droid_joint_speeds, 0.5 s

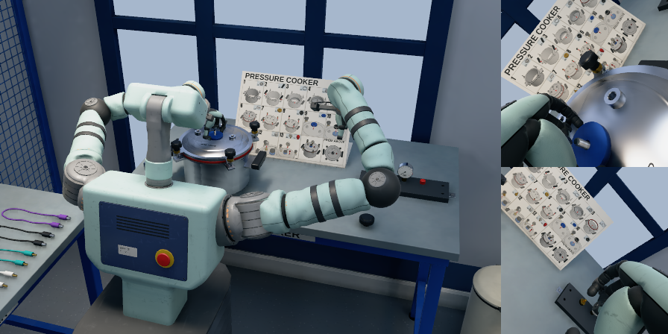R joints 81 105 -35 108 127 -98 62, 476 -378 1142, 0 1 -100, 100 1 0, 27, tips 13 12 91, 13 67 92, 5 36 63. L joints 104 50 -67 99 97 -90 82, 575 44 1024, 0 0 -100, -95 32 0, 36, tips 15 -6 93, 13 -72 97, 6 -38 53. Torso joints 178. Base. Camera -988 -570 1924, 81 26 -52, 30 -96 -1

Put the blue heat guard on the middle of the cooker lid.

[-0.08, 0.07, -0.02, 0.04, -0.05, 0.14, -0.06, 0.55, 0.000, -0.012, 0.008, 0.000, 0.012, 0.008, 0.000, 0.000, 0.000, 0.05, 0.01, 0.01, -0.02, 0.06, -0.03, -0.01, 0.52, -0.001, -0.002, -0.001, 0.000, -0.003, 0.001, 0.000, 0.000, 0.000, 0.000, 0.000, 0.000, 0.000]
